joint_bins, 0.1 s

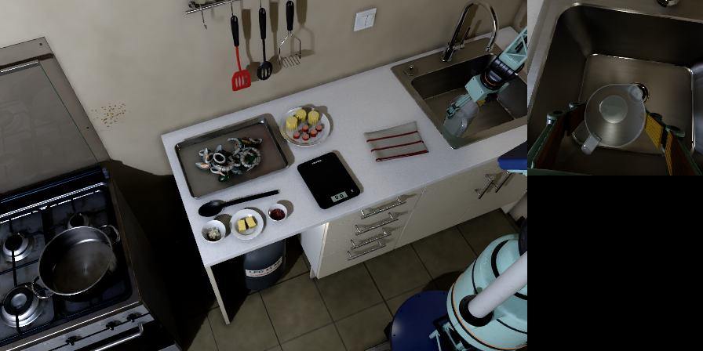R joints 29 51 109 39 10 -67, 756 -360 21, 24 0 -97, 0 -100 0, 115. Torso joints 230. Base. Camera -175 873 1537, 52 -17 -84, -36 -93 -3

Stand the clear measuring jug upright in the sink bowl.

128 129 128 130 128 126 158 128 128 128 128
